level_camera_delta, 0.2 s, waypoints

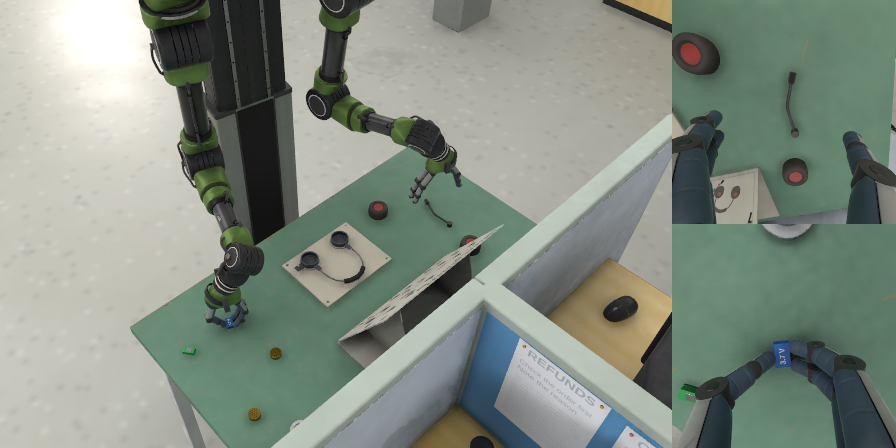R -278 1441 969, 3 100 1, 93 -3 36, 15, tips 0 -18 145, 12 14 146, -12 14 146. L 295 1344 1361, 0 100 0, 92 0 38, 126, tips 0 75 145, 12 -74 147, -12 -74 147. Base. Camera 2307, 0 74 67, 100 0 0

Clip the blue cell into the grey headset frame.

R500501501501500499486t500505499i500497499m500497499 L500500500500500500500
